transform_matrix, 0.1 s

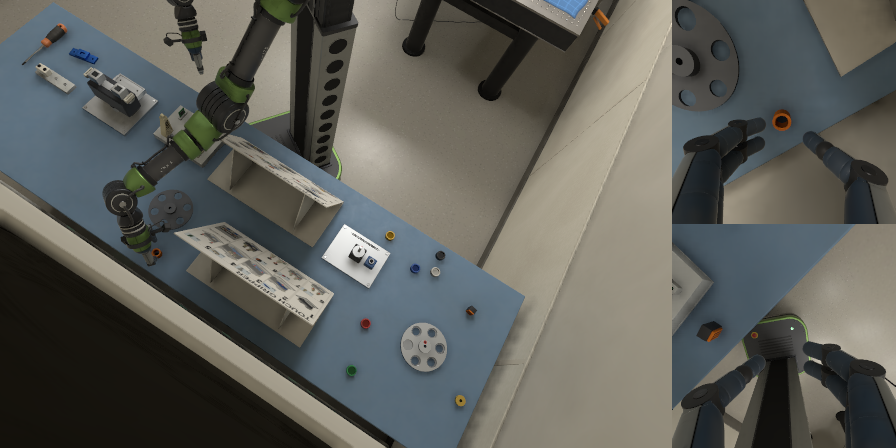R 286 -101 91, 0 0 -100, -9 -100 0, 41, tips 0 -29 146, 12 29 146, -12 29 146. L 619 470 67, 0 0 -100, 10 100 0, 40, tips 0 29 145, 12 -28 146, -12 -28 146. Base. Camera 396 963 1328, -23 -27 -93, -91 41 11
right matrix: 0.996 -0.085 0.002 0.286 -0.085 -0.996 -0.001 -0.101 0.002 0.001 -1.000 0.091; gripper: 0.041; thumb: 0.000 -0.029 0.146; index: 0.012 0.029 0.146; middle: -0.012 0.029 0.146
left matrix: -0.995 0.095 -0.002 0.619 0.095 0.995 0.000 0.470 0.002 0.000 -1.000 0.067; gripper: 0.040; thumb: 0.000 0.029 0.145; index: 0.012 -0.028 0.146; middle: -0.012 -0.028 0.146
base: 0.000 0.000 0.000

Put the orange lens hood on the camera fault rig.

right thumb: 0.000 -0.030 0.145; index: 0.012 0.028 0.147; middle: -0.012 0.028 0.147
left matrix: -0.995 0.096 0.000 0.619 0.096 0.995 0.001 0.470 0.000 0.001 -1.000 0.066; gripper: 0.041; thumb: 0.000 0.030 0.145; index: 0.012 -0.028 0.147; middle: -0.012 -0.028 0.147
